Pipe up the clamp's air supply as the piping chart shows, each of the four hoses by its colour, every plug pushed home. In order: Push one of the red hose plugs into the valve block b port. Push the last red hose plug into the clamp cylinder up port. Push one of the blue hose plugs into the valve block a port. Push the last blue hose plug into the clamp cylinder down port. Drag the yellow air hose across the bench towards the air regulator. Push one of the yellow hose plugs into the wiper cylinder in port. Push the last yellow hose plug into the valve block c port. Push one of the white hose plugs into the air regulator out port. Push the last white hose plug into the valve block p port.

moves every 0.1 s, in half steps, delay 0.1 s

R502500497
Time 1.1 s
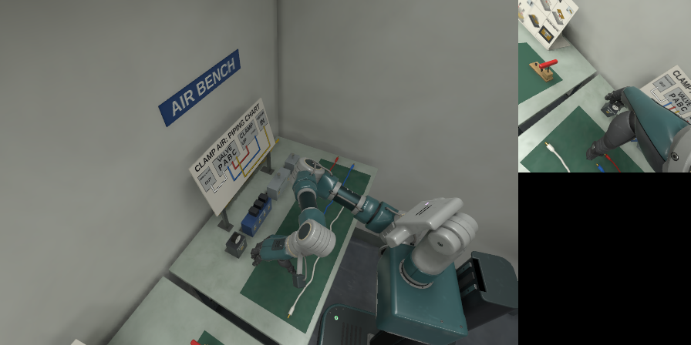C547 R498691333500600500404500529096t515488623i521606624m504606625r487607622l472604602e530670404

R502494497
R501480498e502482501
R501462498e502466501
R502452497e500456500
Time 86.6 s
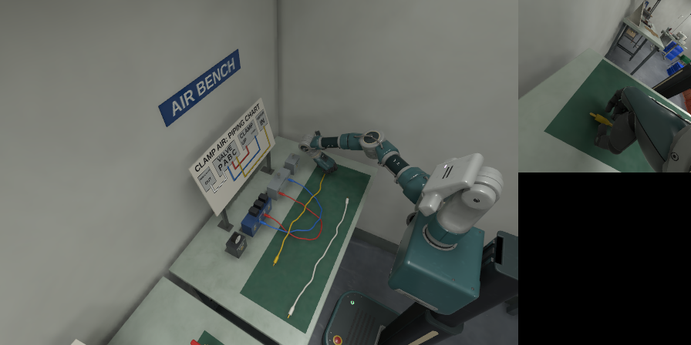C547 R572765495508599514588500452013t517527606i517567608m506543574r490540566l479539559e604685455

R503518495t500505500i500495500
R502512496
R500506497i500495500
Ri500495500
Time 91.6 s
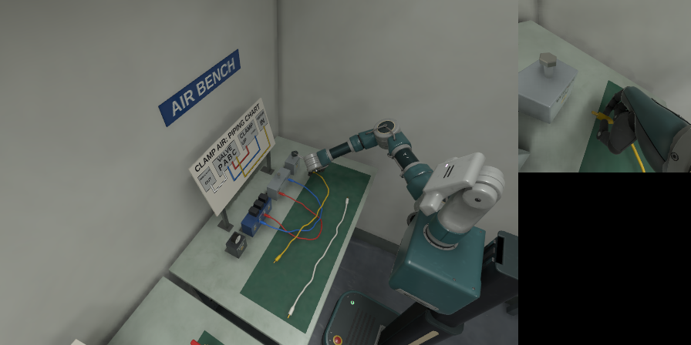C547 R549760489489599507557501583000t518535605i519556608m506545562r490543556l478541551e613674457

R456496522
R470498515
R487498506
hold
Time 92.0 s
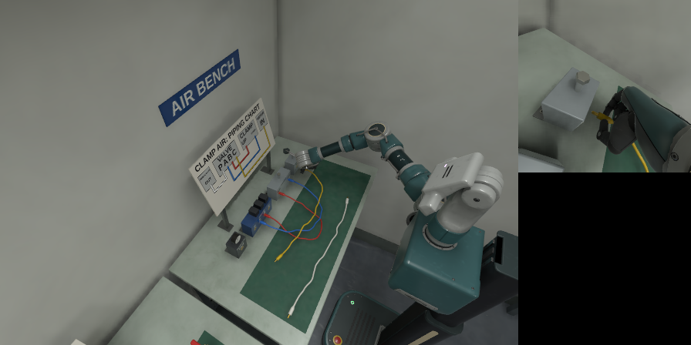C547 R541760493489599507556501583000t518535605i519556608m506545562r490543556l478541551e606675456

hold
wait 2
R502498499
R503498500
hold
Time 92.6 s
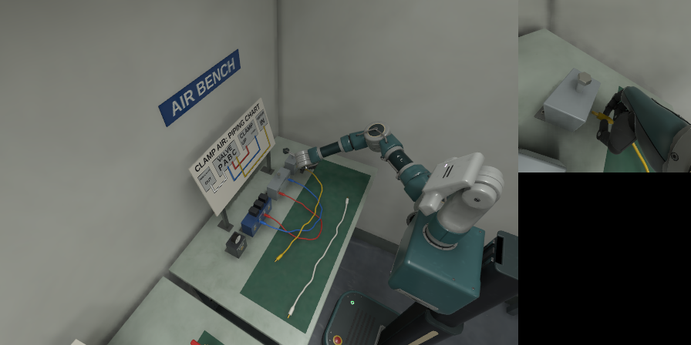C547 R542760493489599507556501583000t518535605i519556608m506545562r490543556l478541551e607675456

hold
Rt503518490i505482487
hold
hold
hold
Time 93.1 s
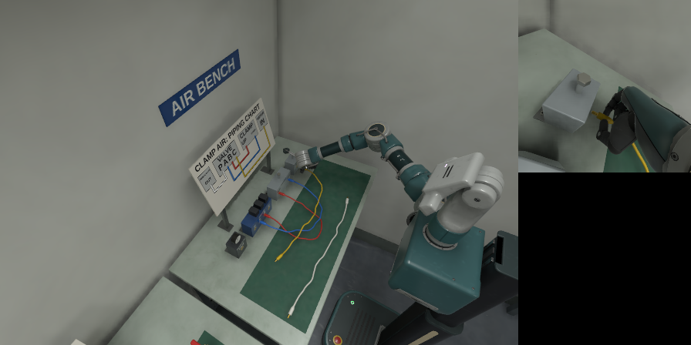C547 R542760493489599507556501583001t518535605i519556608m506545562r490543556l478541551e607675456

hold
R500498497
R496498498
R492498499
R489498502
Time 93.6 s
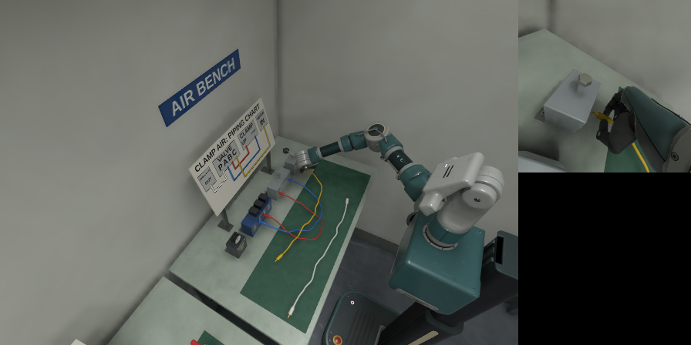C547 R541760494489599507556501583001t518535605i519556608m506545562r490543556l478541551e606676455

R490500503
R490500503
R491498502
R491496502
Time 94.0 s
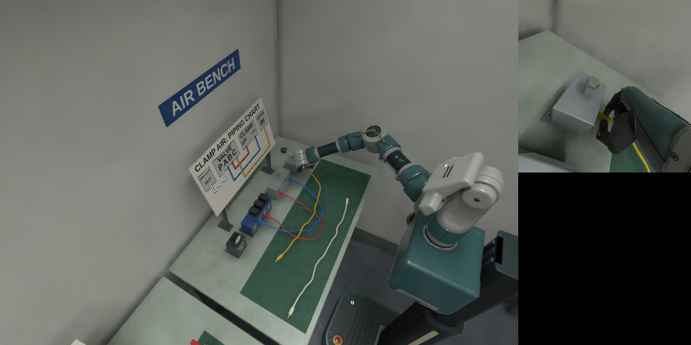C547 R539760495489599507556501583001t518535605i519556608m506545562r490543556l478541551e603676455

R493498504
R491498502
hold
hold
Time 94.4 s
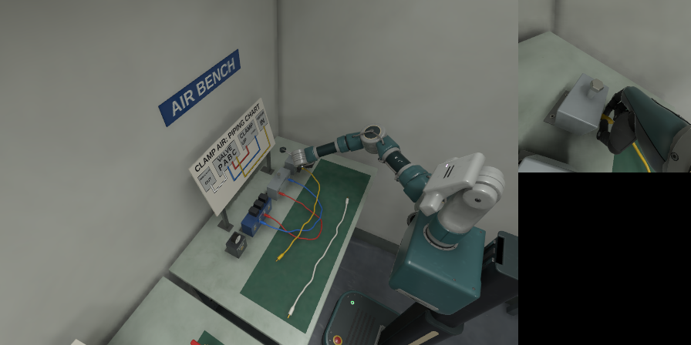C547 R538760496489599507557501582001t518535605i519556608m506545562r490543556l478541551e602677454

R499498498
hold
R496498501
R491498505
